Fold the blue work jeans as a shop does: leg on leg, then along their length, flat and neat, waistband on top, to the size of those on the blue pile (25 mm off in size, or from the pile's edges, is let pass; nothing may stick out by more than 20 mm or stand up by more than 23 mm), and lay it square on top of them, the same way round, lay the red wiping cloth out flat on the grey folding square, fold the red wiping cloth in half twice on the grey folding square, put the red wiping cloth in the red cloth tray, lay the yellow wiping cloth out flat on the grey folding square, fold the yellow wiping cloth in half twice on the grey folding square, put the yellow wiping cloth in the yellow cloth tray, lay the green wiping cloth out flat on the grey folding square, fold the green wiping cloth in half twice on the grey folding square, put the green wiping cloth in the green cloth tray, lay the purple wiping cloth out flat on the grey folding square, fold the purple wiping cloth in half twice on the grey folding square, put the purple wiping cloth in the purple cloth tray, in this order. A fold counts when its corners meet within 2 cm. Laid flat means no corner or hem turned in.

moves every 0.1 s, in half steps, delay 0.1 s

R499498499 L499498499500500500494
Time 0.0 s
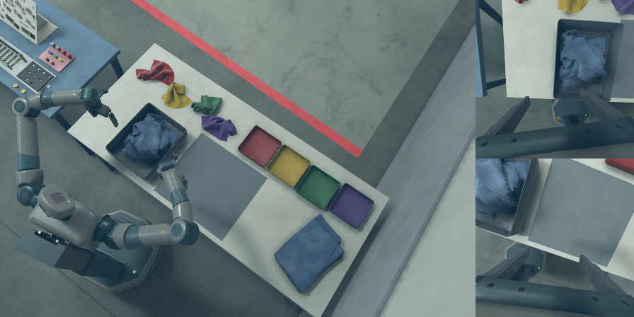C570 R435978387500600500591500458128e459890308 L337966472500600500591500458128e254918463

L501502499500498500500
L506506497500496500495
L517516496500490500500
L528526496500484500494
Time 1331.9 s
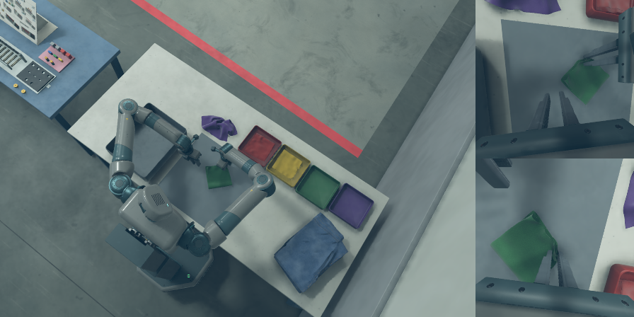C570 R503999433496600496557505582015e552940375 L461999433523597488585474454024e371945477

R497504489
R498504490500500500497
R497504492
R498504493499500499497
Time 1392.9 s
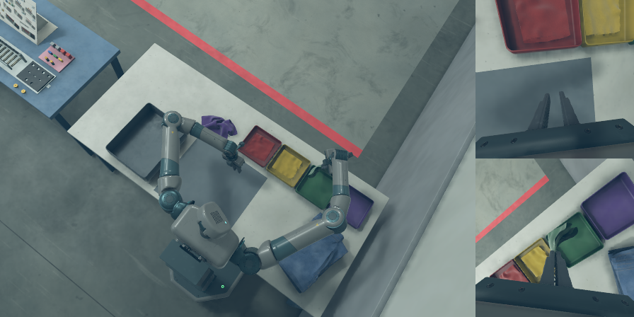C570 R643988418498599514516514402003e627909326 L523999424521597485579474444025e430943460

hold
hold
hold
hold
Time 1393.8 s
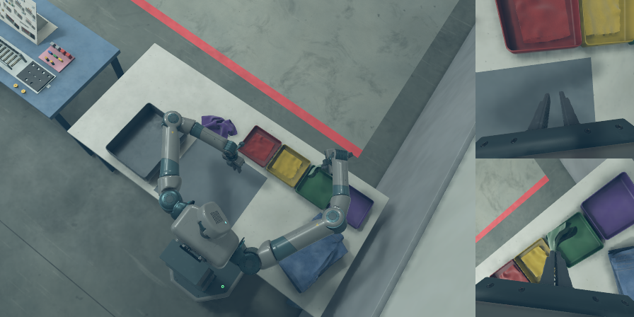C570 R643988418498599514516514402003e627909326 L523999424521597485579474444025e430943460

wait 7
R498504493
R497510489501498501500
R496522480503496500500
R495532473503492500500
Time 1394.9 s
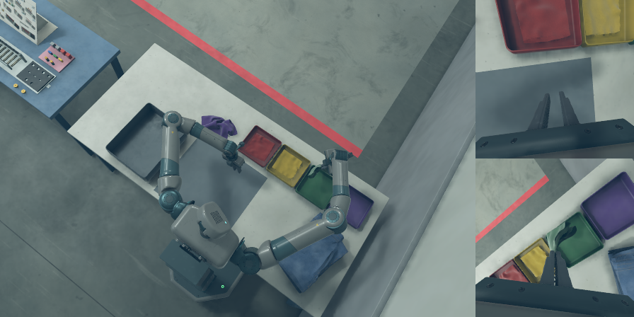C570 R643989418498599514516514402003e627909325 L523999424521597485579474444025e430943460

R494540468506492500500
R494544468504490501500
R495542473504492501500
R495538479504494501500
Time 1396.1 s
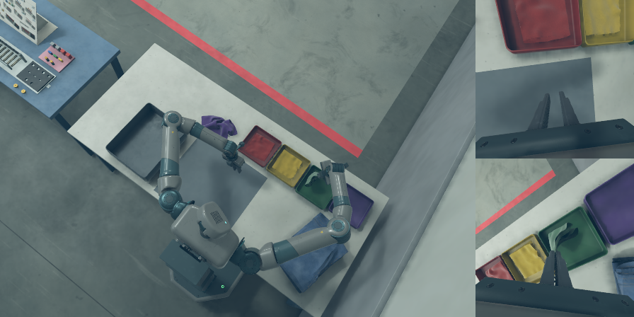C570 R641999410495598519526520405003e633917316 L523999424521597485579474444025e430943460

R503528476509500502500e520540464
R509528470510500504500
R514528467511500502500
R517530464511500502500
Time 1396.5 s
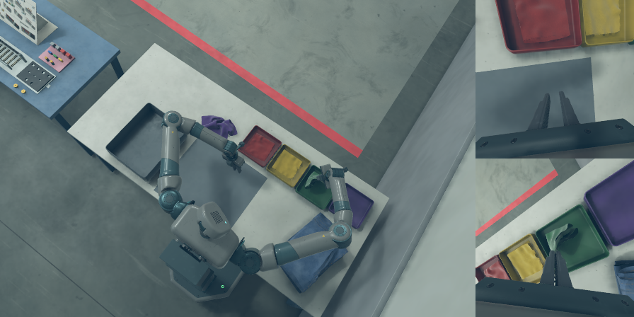C570 R642999408494597524526524407003e636921310 L523999424521597485579474444025e430943460

R515530462511500502500
R515534460510500504500
R514538458510500504500
R514540458510500504500
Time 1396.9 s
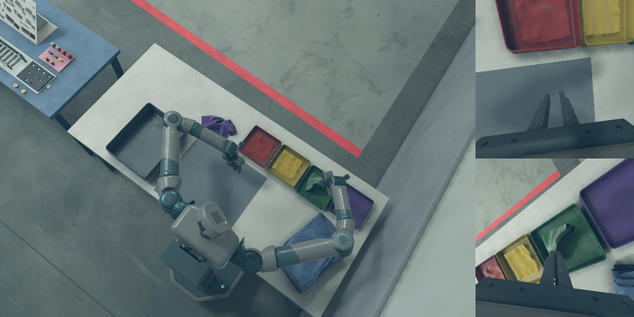C570 R644999402493595529526530408003e639926301 L523999424521597485579474444025e430943460

R511536464509500502500
R509528470507500501500
R506516481
hold
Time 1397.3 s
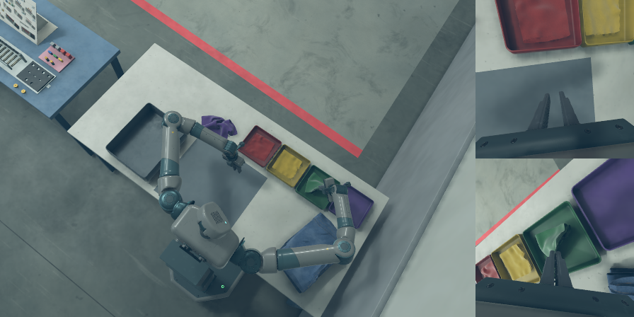C570 R647999396491594534525535410003e640931294 L523999424521597485579474444025e430943460

hold
hold
hold
R498504493
R499510489503500500500
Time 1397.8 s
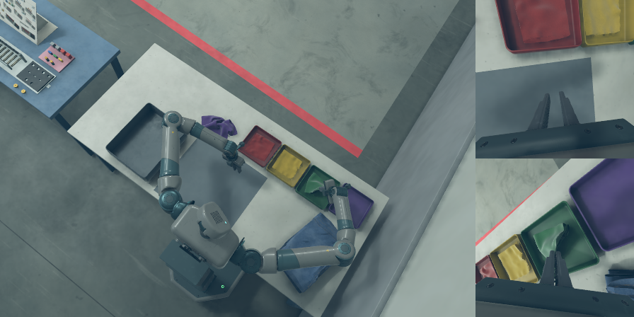C570 R647999395491593535525536410003e641932292 L523999424521597485579474444025e430943460

R503522481
R505530477504500501500
R507536474504500501500
R507538474506500503500e502522483
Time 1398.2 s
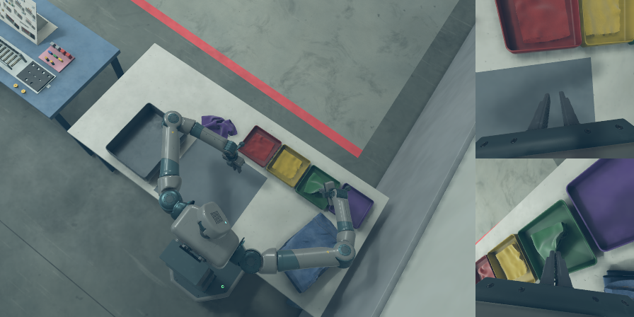C570 R648999393491593536525537410003e641934290 L523999424521597485579474444025e430943460

R506538476
R506536478504500501500
R505532483
R505534486
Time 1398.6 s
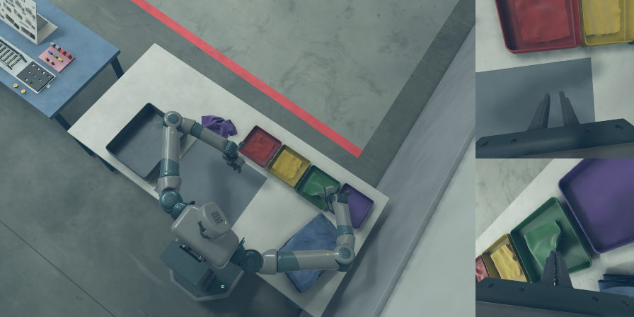C570 R649999389490592538525539411003e641937287 L523999424521597485579474444025e430944460

R504532487503502500500
R502528489
R501522490
R498514490
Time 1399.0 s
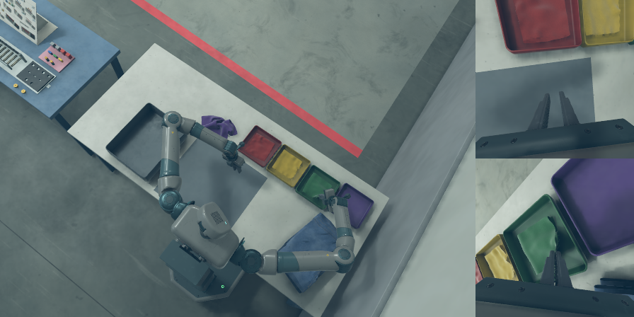C570 R650999387490591539524540412003e641940285 L523999424521597485579474444025e430944460

R497508494
hold
hold
hold
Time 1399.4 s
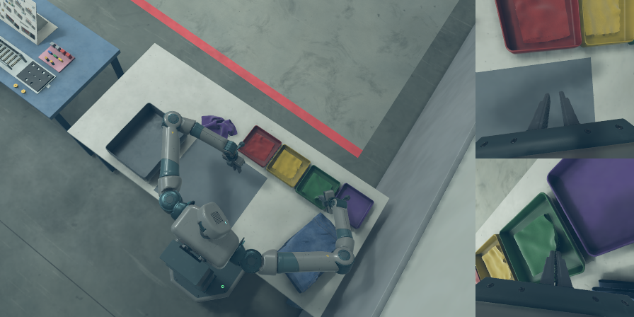C570 R650999386490591539524541412003e641941285 L523999424521597485579474444025e430944460

R499500499
R498500496
R498502496
R500502494500500500515
R500500494500500500504
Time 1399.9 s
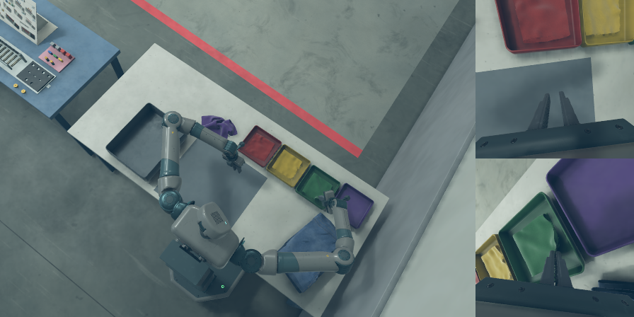C570 R650999386490591539524541412003e641941285 L523999424521597485579474444025e430944460

R501498493499500499495
R500498492
R500498492496500499504
R500498492493500499500
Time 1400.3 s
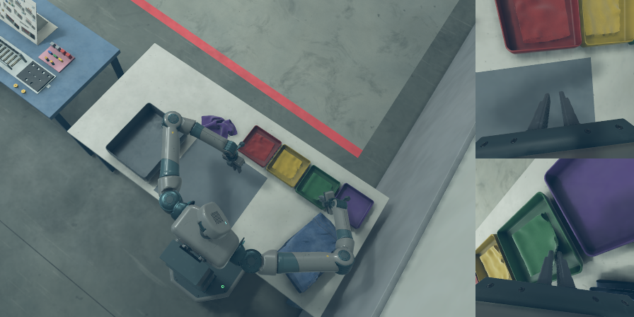C570 R651999385490592539524540412014e641941284 L523999424521597485579474444025e430944460

R498498493491500498500
R500500494490500496500
R498500496487502496500
R498500496483502495500
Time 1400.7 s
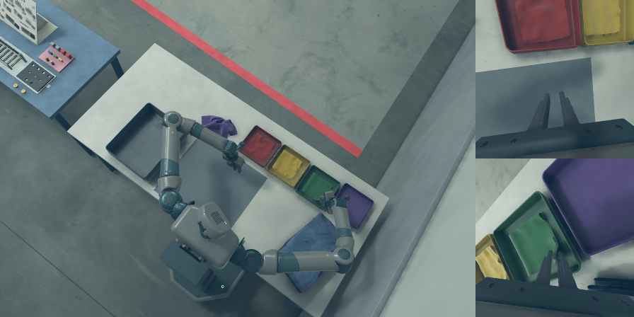C570 R651999384491593535524536410014e641940285 L523999424521597485579474444025e430944460

R497500494481504494504
R497500494480504495500
R497500494478504494500
R498500493478504494500e495494547
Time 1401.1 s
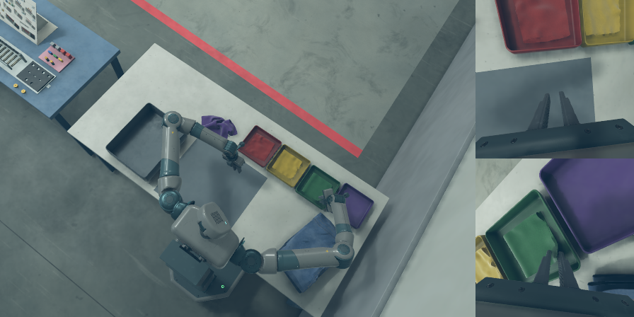C570 R651999384494596526524526406018e641938290 L523999424521597485579474444025e430944460

R498500493478506494500
R500500492478506494500
R500502494477506495500e492502553
R500500494480504495500
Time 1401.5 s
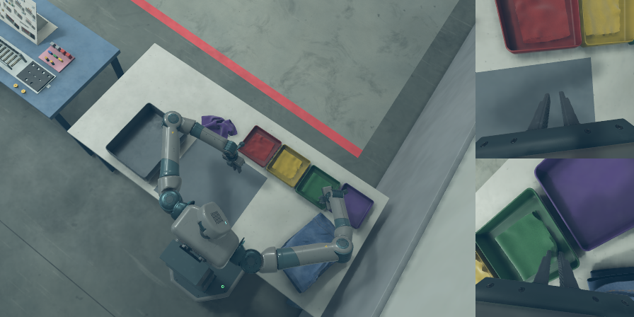C570 R651999382497599514522514403018e640937297 L523999424521597485579474444025e430944460

R498500496484504496500e495510536
R500498494490502496500
hold
hold
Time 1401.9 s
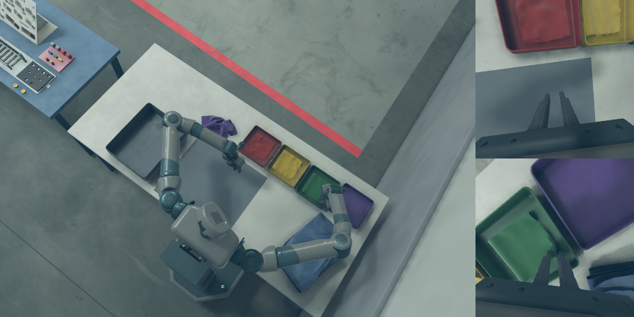C570 R651999382499600506520506402018e640937302 L523999424521597485579474444025e430944460

hold
R497498500
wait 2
R498498496497500500500
R500498494496500499500
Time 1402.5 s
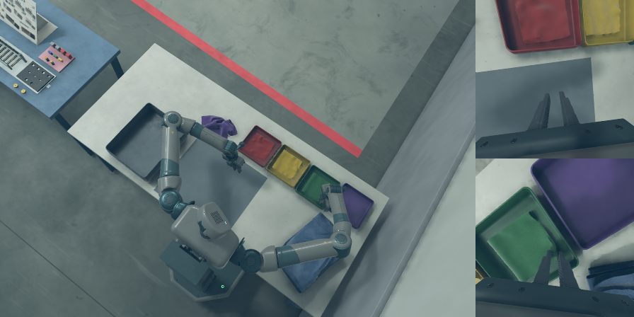C570 R651999382500600505520505402018e640937302 L523999424521597485579474444025e430944460

R500498492493502499500
R501498490490502496500
R501498487489502498500
R502498486489502498497
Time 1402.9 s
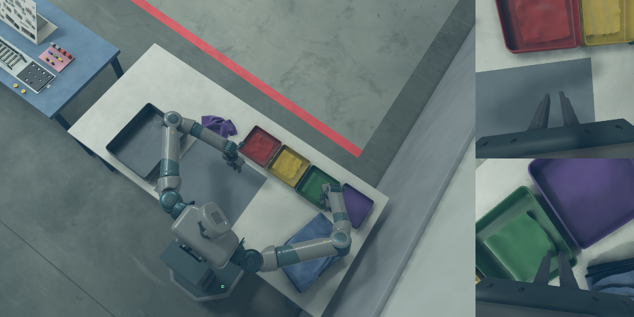C570 R651999381500600501519501402018e639937304 L523999424521597485579474444025e430944460

R501500487490502499500
R501500487491504498497
R499500489
R499500489496502499500
